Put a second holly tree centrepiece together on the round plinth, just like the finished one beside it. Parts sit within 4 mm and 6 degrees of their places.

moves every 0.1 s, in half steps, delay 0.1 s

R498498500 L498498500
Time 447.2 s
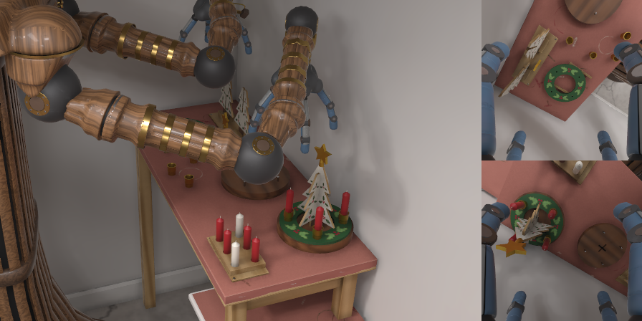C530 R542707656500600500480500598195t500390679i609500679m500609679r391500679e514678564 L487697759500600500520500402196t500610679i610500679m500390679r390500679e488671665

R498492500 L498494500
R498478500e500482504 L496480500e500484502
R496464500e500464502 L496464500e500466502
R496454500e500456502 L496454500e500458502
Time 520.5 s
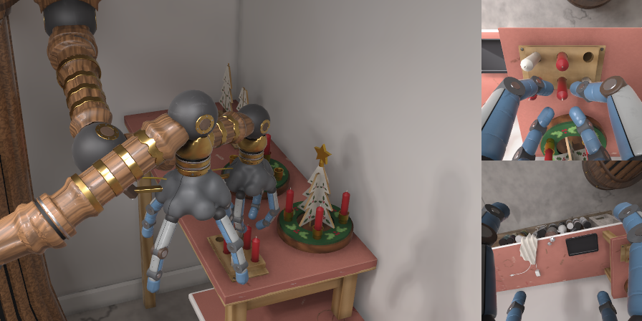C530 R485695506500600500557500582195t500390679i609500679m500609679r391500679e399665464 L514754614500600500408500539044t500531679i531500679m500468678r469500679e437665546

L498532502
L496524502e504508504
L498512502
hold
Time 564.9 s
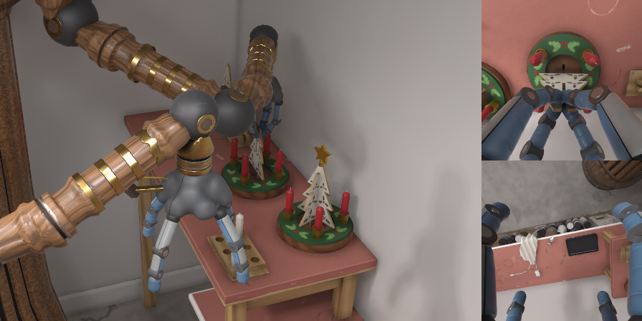C530 R485695506500600500557500582195t500390679i609500679m500609679r391500679e399665464 L522736702499600498411500545006t500514677i511502678m499488677r487499677e500671603

hold
Lt499486491i477488484m509522485r520511486
Lt500493496i489496494m504511494r510504495
Lt500501500i500500501m500500499r501500500
Li501500500m500499500r499500500
Lt500501500i502499500m500498500r498501500
L496500500t500502499i502499499r498501499
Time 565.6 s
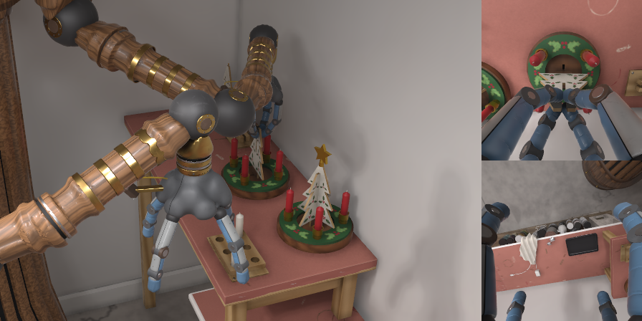C530 R485695506500600500557500582195t500390679i609500679m500609679r391500679e399665464 L522736702500600498410500545010t500516678i513503679m498486678r486498678e500671603

Lt500503499i503499499m501497499r497501499
Lt500511500i513498500m502488500r489501500
Lt500516501i521497500m502481500r483501501
Lt500512502i516498501m501485501r486501502
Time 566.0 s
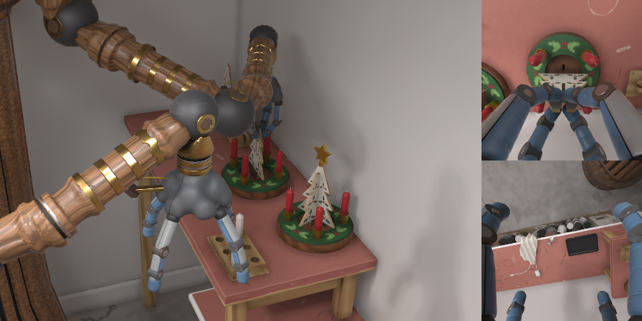C530 R485695506500600500557500582195t500390679i609500679m500609679r391500679e399665464 L522737703499600498410500545018t500520677i517502677m499483677r482499677e500671603

Li509499501m500492501r492501501
Li502500501m500498501
Lr500500501
L496484500
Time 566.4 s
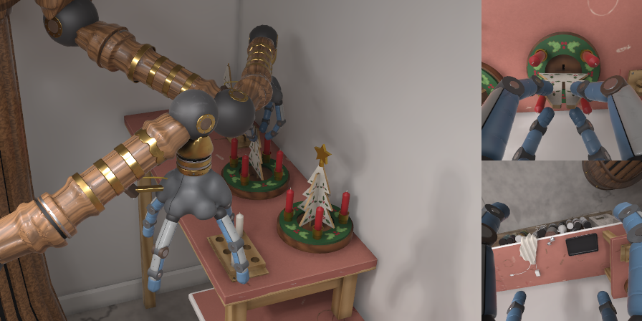C530 R485695506500600500557500582195t500390679i609500679m500609679r391500679e399665464 L522737703499600498410500545044t500532679i532500678m500468678r469500678e500671603

L498462500
L495448513500498500500
L489446531
L484450558e530474549
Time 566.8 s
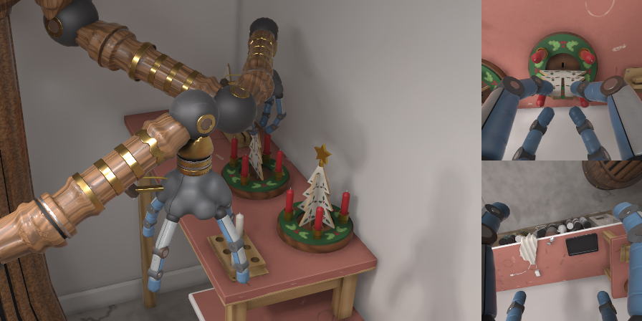C530 R485695506500600500557500582195t500390679i609500679m500609679r391500679e399665464 L522730704500600499410500544044t500532679i532500679m500468679r469500679e501668604

L479454579e536470568
L474460591500498500500
L475466597
L473472600500498502500
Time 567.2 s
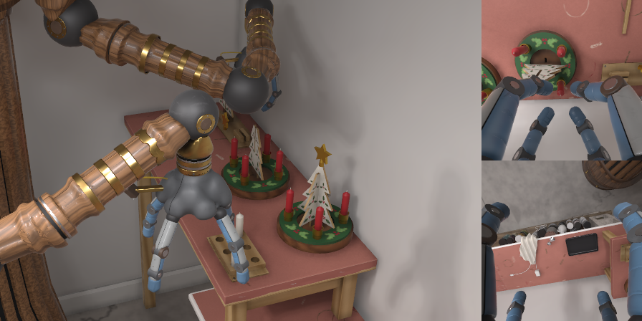C530 R485695506500600500557500582195t500390679i609500679m500609679r391500679e399665464 L518720720499600498410500543044t500532679i532500679m500468679r469500679e508662619

L473478600
L473484600502498500500e514486593
L473488600e510484589
L473494600502498500500e504490592
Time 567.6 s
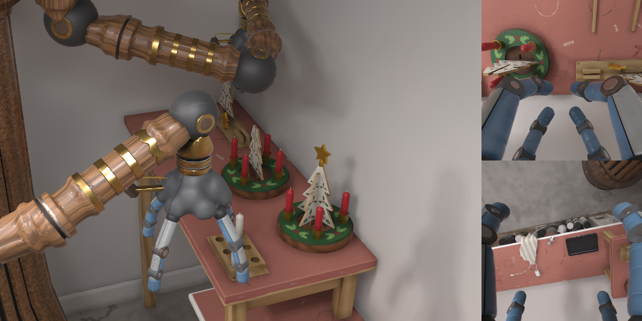C530 R485695506500600500557500582195t500390679i609500679m500609679r391500679e399665463 L512715742498600498409499542044t500532679i532500679m500468679r469500679e513660641

L473498600
L473498602502498500500
L473498602
L473498602502498498500e484490594
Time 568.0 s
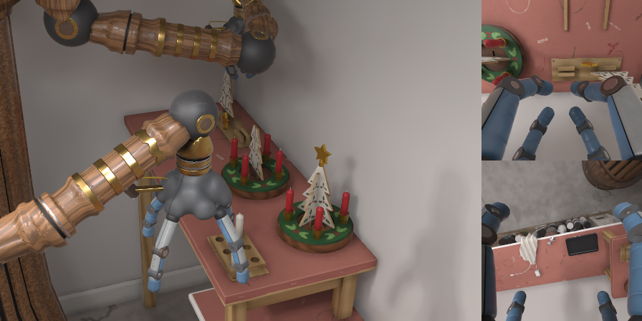C530 R485695506500600500557500582195t500390679i609500679m500609679r391500679e399665463 L507715765497600498409498541044t500532679i532500679m500468679r469500679e513658664

L475498601502498498500e480486593
L475498597502498500500e476488589
L476498591e473492580
L481500579e473492567
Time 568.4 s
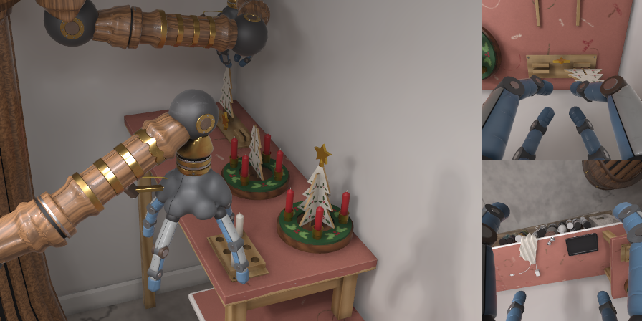C530 R485695506500600500557500582195t500390679i609500679m500609679r391500679e399665463 L501715788497600497408498540044t500532679i532500679m500468679r469500679e508655686

L485504564504498498500
L489510542
L494518515
L498516500
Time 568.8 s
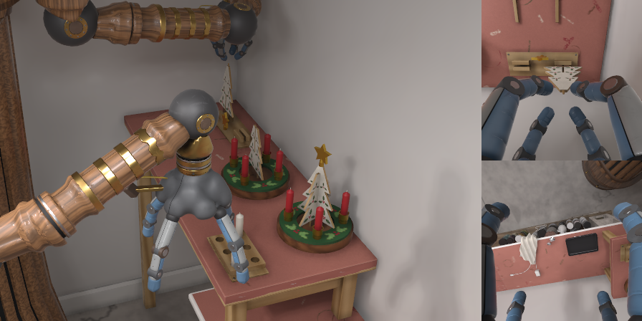C530 R485695506500600500557500582195t500390679i609500679m500609679r391500679e399665463 L498716803497600498408498539044t500532679i532500679m500468679r469500679e502654700

hold
L498500498
L498500498500500500500
hold
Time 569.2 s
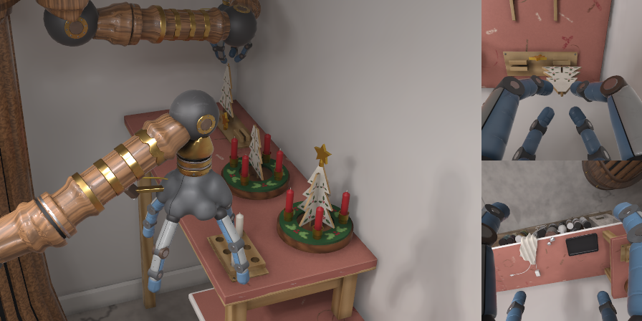C530 R485695506500600500557500582195t500390679i609500679m500609679r391500679e399665463 L498718803497600499408498539044t500532679i532500679m500468679r469500679e502655700

L496508500
L496524502
L498534502
L498536500
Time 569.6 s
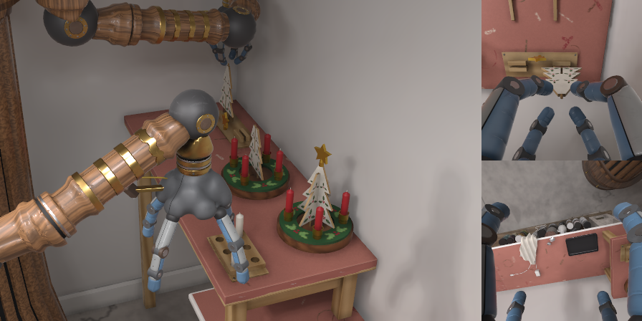C530 R485695506500600500557500582195t500390679i609500679m500609679r391500679e399665463 L498721803497600499408498539044t500532679i532500679m500468679r469500679e502657700

L496530500
L496524500
L496514498e500504500
hold
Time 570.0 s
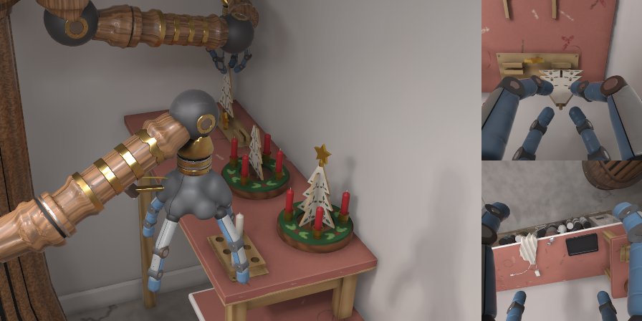C530 R485695506500600500557500582195t500390679i609500679m500609679r391500679e399665463 L498729803497600499408498539044t500532679i532500679m500468679r469500679e501661700

hold
hold
L498498500t500496500i497500500m500503500r504500500
Lt500495500i496500500m500505500r506500500
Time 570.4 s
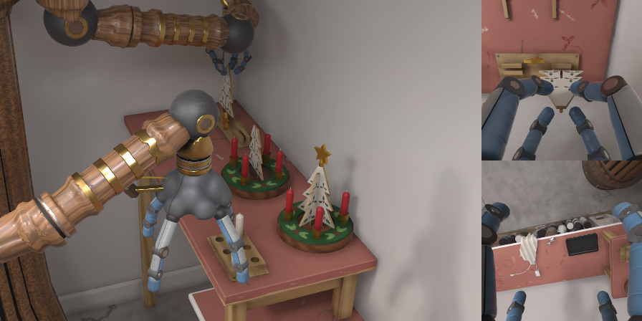C530 R485695506500600500557500582195t500390679i609500679m500609679r391500679e399665463 L498730803497600499408498539044t500532679i532500679m500468679r469500679e501660700

Lt500495500i495500500
Lt500495500i495500500m500505500r506500499
Lt500495500i495500500m500505500r506500499
Lt500495500i495500500m500505500r506500500
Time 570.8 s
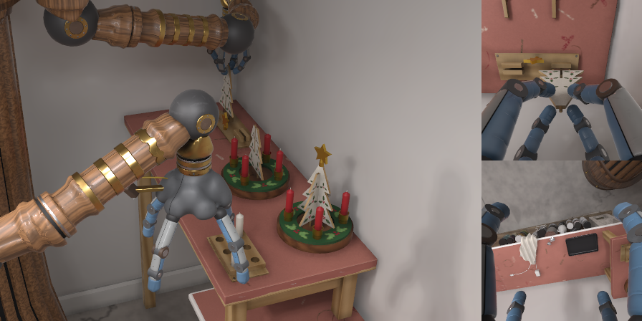C530 R485695506500600500557500582195t500390679i609500679m500609679r391500679e399665463 L498730803497600499408498539032t500525679i527500679m500474679r476500679e501660700

Lt500495500i495500500m500505500r505500500
Lt500495500i495500500m500505500r505500500
Lt500495500i495500500m500505500r506500500
Lt500495500i495500500m500505500r505500500
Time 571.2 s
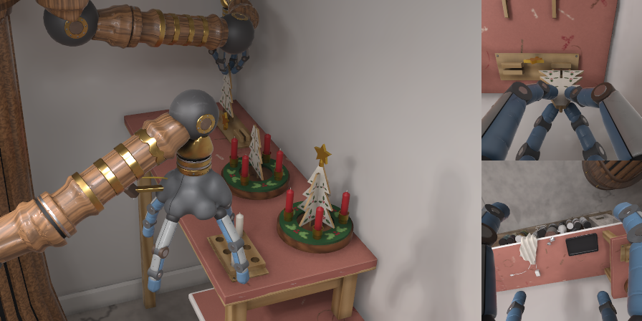C530 R485695506500600500557500582195t500390679i609500679m500609679r391500679e399665463 L498730803497600499408498539020t500519679i521500679m500479679r482500679e501660700

Lt500495500i495500500m500506500r506500500
Lt500500499i494500500m500506500r501500500
L496492498t500501499i494500499m500506499r500501499
L496474498t500498499i498499499m501502499r503501498
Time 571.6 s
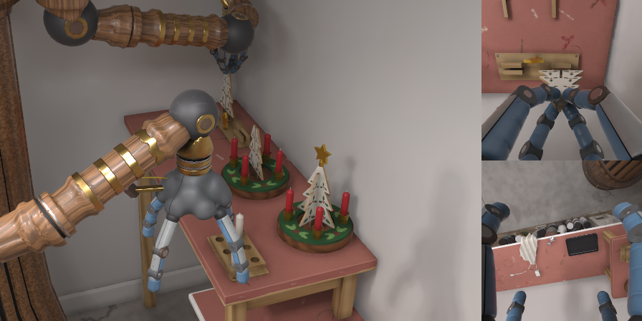C530 R485695506500600500557500582195t500390679i609500679m500609679r391500679e399665463 L498729803497600499408498539013t500517679i516501680m499485680r484499680e501660700

L498454498500498500500t500488495i488499492m501513492r516501491
L496434498500492500500t500481490i477499485m501523485r527500484
L497422490500486500500t500477486i470499479m501531478r533501478e511456495
L506422461500476498500t500480487i473497481r531503478
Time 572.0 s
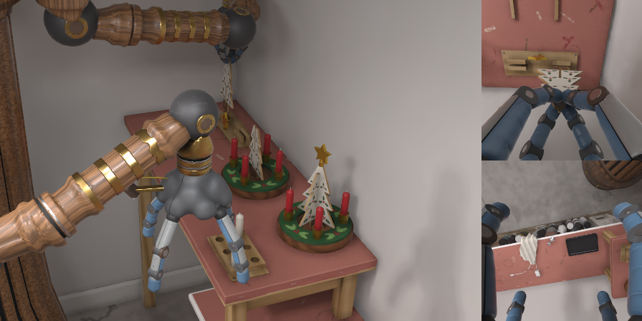C530 R485695506500600500557500582195t500390679i609500679m500609679r391500679e399665463 L498718803497600499406498535006t500513678i512502677m499487678r487497678e502657700

L512430430500470500500r531504478
L516444414500466500500i475496482r530505479
L518456409498464500500
L518464413498462500500e526484425
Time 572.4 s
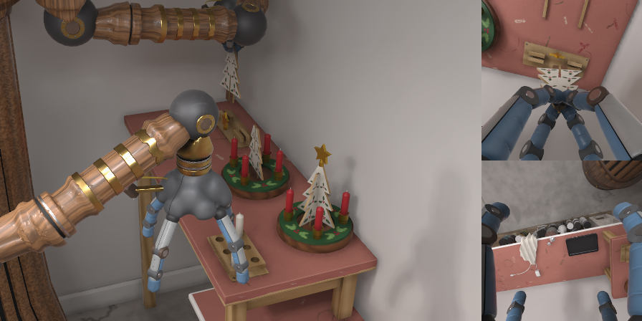C530 R485695506500600500557500582195t500390679i609500679m500609679r391500679e399665463 L502705787499600499401499512005t500512678i511503677m499487678r488497678e508650688

L517466418498462500500e525460419
L513470420498464500500i475494483r530506479e521452421
L513470420498464500500e516470424
L513472422498462502500e511482422
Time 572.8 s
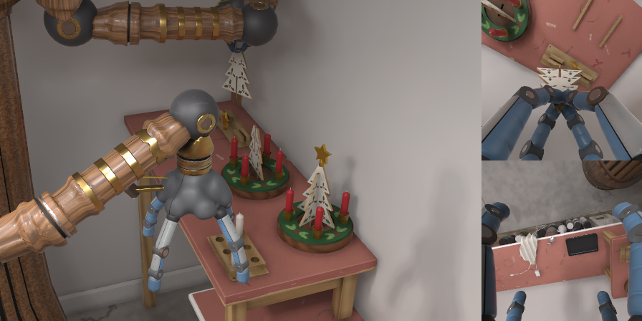C530 R485695506500600500557500582195t500390679i609500679m500609679r391500679e399665463 L506698769500600499401500483005t500512678i511502677m499487678r488497678e514642670

L515472422498462502500
L515474422500464500500e505478421
Re504502504 L513474422500464500500i475493483r530507479e503458415
L513472420498464500500e499466416
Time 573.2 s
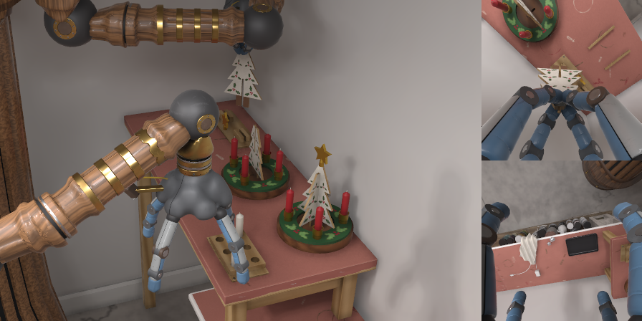C530 R485695506500600500557500582195t500390679i609500679m500609679r391500679e399665463 L510692752501600500410500456005t500512678i511502677m499487678r488497678e516638652

L515472418498464500500e493484418
L517474418500462502500t499481487i475492482m501530478r530508478e491496417
L519472415500462502500e486488411
L520466411500464500500e480456408
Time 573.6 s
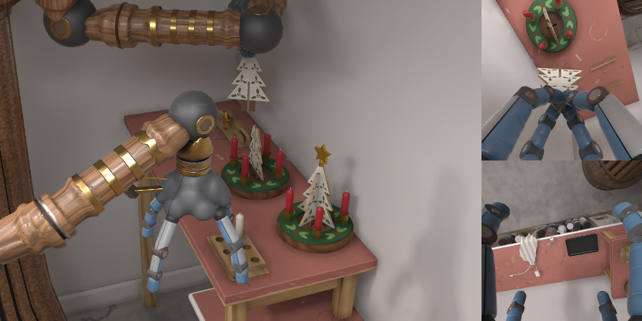C530 R485695506500600500557500582195t500390679i609500679m500609679r391500679e399666464 L514686734500600500427500432005t500512678i511502677m499488678r488497678e515633634

L516468406498466500500t499481487i476491483r530509478e473458406
L514468408498468500500e472482411
L515472414500472500500e473502423
L514476428500480500500e474502432
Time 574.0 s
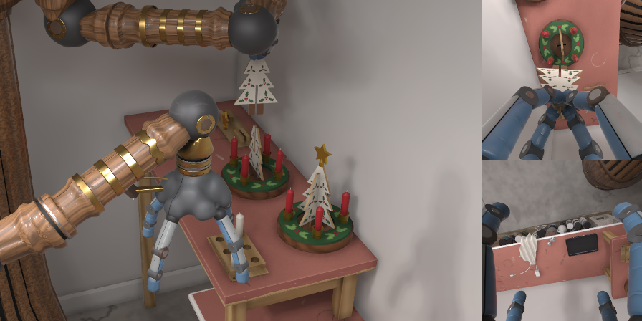C530 R485695506500600500557500582195t500390679i609500679m500609679r391500679e399666464 L518680713501600501447501415005t500512678i511502677m499488678r488497678e509625614

L510488445498486500500e474478445
L505504471t499481487i476490483r530510478e480466466
L499514490e490482483
L496512500t499481487r531511478
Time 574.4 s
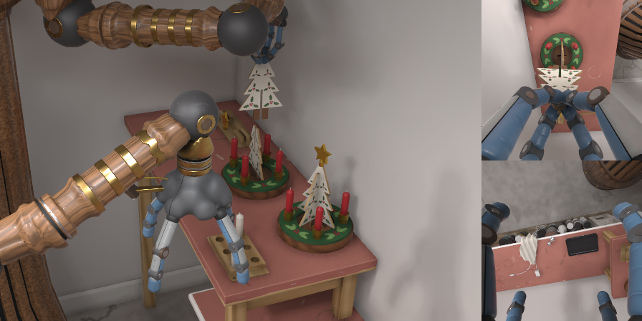C530 R485695506500600500557500582195t500390679i609500679m500609679r391500679e399666464 L521679703500600500455500411005t500512677i511502677m499488678r488497678e504621602

L498504502500500500500t499481487
L498498500t499481487i476489483
Lt499481487
Lt499481488
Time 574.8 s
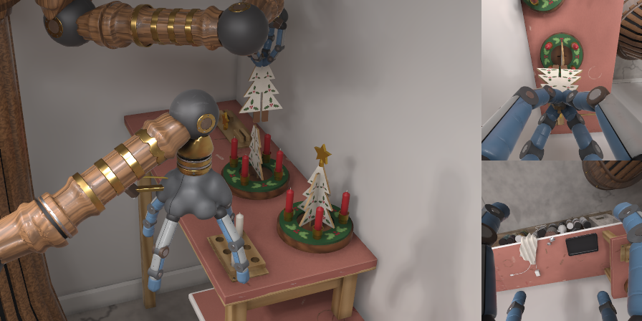C530 R485695506500600500557500582195t500390679i609500679m500609679r391500679e399666464 L521681703500600500455500411005t500512677i511502677m498488678r488498678e504621602

Lt499481488r531512478
Lt498481488
L496496500t498481487i477488484m502530478
L496496498t498480487
Lt498480487
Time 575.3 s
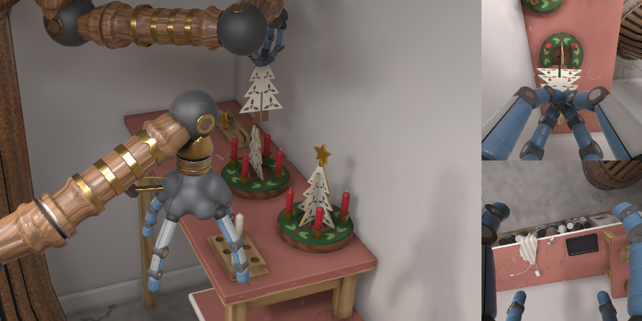C530 R485695506500600500557500582195t500390679i609500679m500609679r391500679e399666464 L521680703500600500455500411005t500512678i511502677m498488678r488498678e504621602

Lt498481487r531513478
Lt498481487i477487484
L494500499t498480487r531513477
L494504499500498502500t498480487
L492506497502496502500t498481487
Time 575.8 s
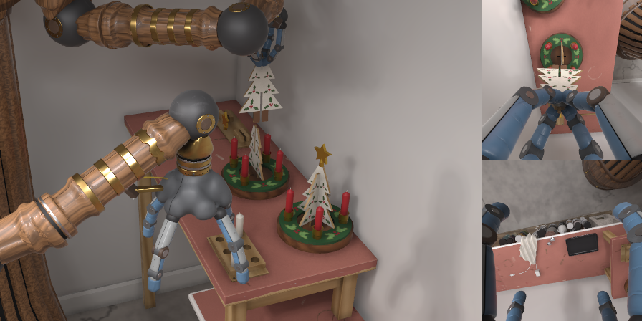C530 R485695506500600500557500582195t500390679i609500679m500609679r391500679e399666464 L521680703500600500455500411005t500512678i511502677m498488678r488498678e504621602

L492506497502496502500t498481487
L494506497502496502500t498481487i477486484r531514477
L494508497502498504500t498481487
L492508497502498502500t498481487
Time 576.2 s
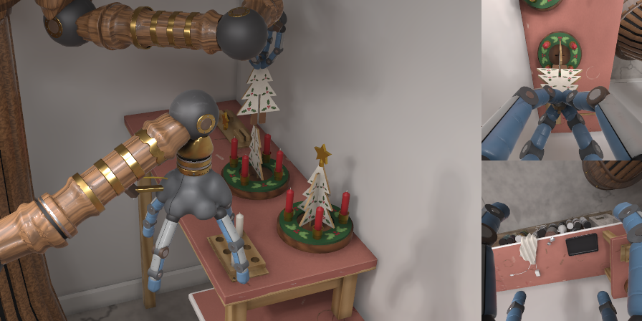C530 R485695506500600500557500582195t500390679i609500679m500609679r391500679e399666464 L520682703499600502457501409005t500512678i511502677m498488678r488498678e504624600

L494508497500498500500t498481487
L494508499t498481487m503531477
L494508501t498481487
L496508498t498481487r531515477
